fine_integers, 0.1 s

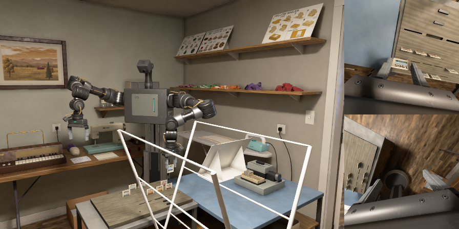R 580 -255 1146, 0 0 -100, 0 -100 0, 110. L 408 299 964, 1 -1 -100, 78 -63 1, 49. Base. Camera 1837 759 1502, -94 -30 -14, -30 95 0
57997,-25498,114575,-31414,2,24,11000,40815,29893,96411,28242,13463,-1,4912,0,0,0

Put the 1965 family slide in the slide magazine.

57980,-25556,114568,-31413,3,18,11000,40560,35686,96448,28249,13455,147,4524,-4,2,-4
